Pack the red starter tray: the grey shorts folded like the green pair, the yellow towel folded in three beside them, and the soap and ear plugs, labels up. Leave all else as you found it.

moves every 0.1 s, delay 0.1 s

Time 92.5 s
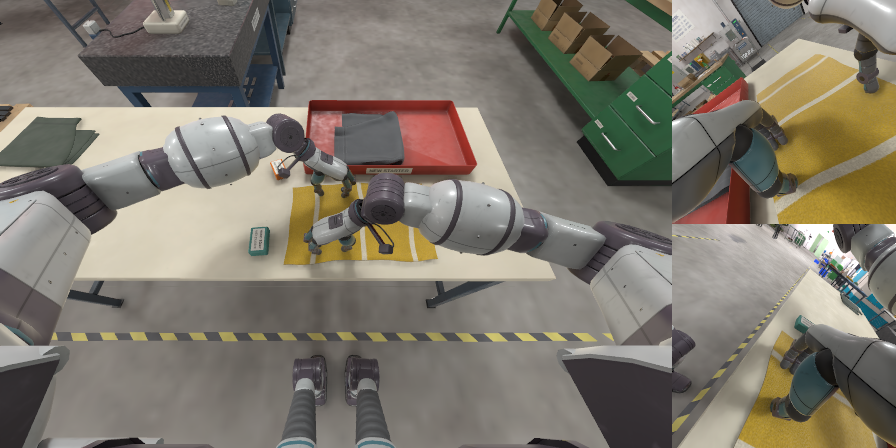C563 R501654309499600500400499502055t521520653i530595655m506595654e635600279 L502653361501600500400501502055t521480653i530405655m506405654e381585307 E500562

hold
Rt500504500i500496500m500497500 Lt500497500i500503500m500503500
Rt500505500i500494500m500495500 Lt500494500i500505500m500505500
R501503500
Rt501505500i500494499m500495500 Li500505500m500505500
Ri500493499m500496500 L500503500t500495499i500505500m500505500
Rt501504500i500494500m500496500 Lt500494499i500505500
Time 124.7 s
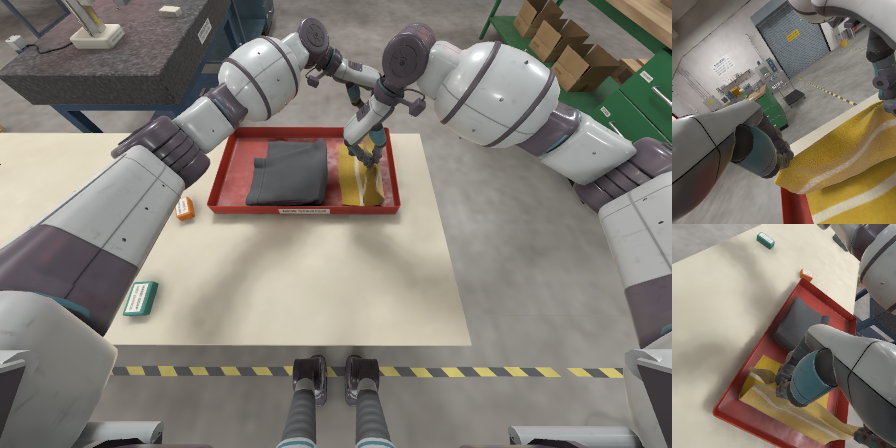C563 R529618359531595499405531503000t520544654i530561655m505562654e629575303 L533617410531595498405531503000t519446652i531439654m505444652e424581329 E500562

hold
R503501500 L503501500
R507503500500500499500e504496498 L506503501501500499500
R509505500 L509505500
R510506501500500498500 L509505500500500499500
R511507500 L510506500500500498500e506502501
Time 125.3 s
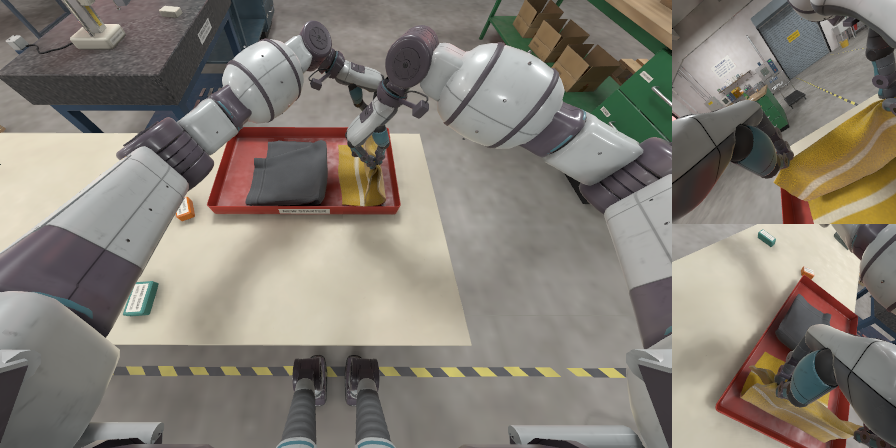C563 R532620359532595499405532503000t520544654i530561655m505562654e631575302 L536619411532595499405532503000t519446652i531439654m505444652e425582329 E500562

R512507500500500498500 L510507500
R512508500 L510508500500500498500
R513509500499500498500 L511508500
R512510500 L509510500500500498500
R509511500500500498500 L507509500
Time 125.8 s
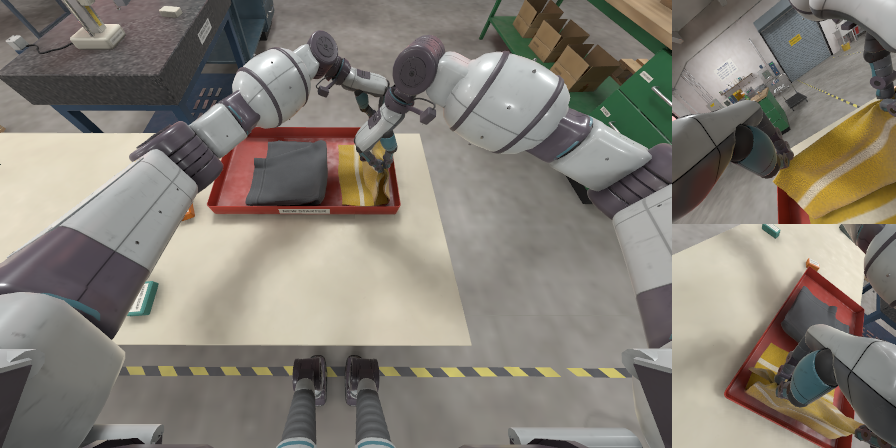C563 R538624359535594498406535503000t520544654i530561655m506562654e633575299 L541622411535594499406535503000t519446652i531439654m505444652e429584329 E500562

R501511500 L499510500500500498500
R492510500500500498500 L492509500
R487509500500500498500 L486510500501499498500
R485508500500500498500 L487508500
R486506500500500498500 L488507500500500498500
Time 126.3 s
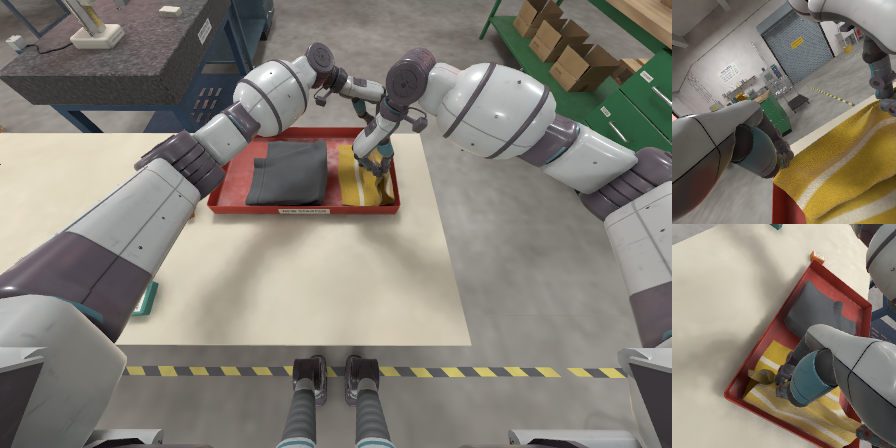C563 R536629359537593498407537503000t520544654i530561655m506562654e632577299 L539627411538593500407538503000t519446652i531439654m505444652e429587327 E500562

R487506500 L490506500
R488505500501500499500 L490506500
R488504500501500498500 L490504500500500499500
R489502500 L490503500500500498500
R490503500 L492503500
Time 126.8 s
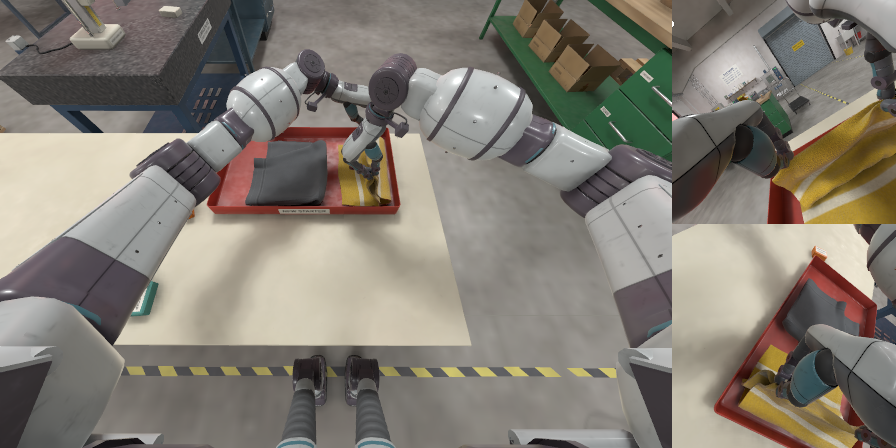C563 R530632359540592499409540504000t520544654i530561655m506562654e626579303 L533630411540592499408540503000t519446652i531439654m505444652e425590325 E500562

R495502500 L495502501
hold
hold
R500500500
hold
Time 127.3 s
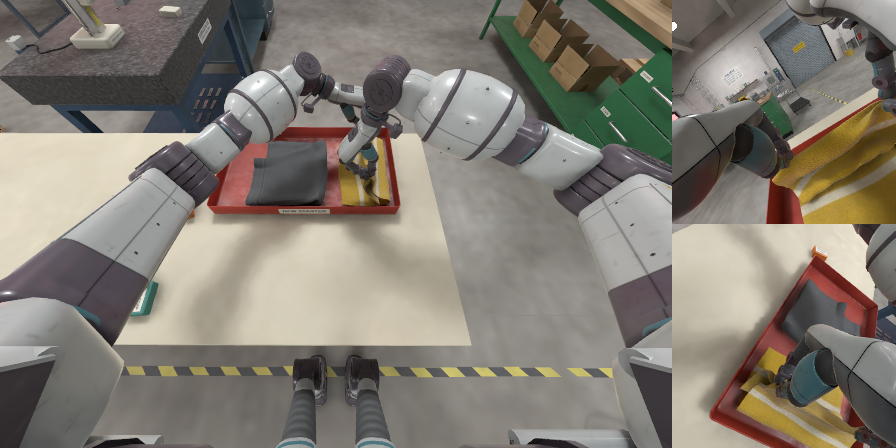C563 R528632359540592499409540504000t520544654i530561655m506562654e624580305 L532631411540591499409540503000t519446652i531439654m505444652e424591324 E500562

hold
hold
hold
R498502500499500499500 L498502500
R495504500 L495504499500500499500
R492506500500500499500 L491506499e494501498
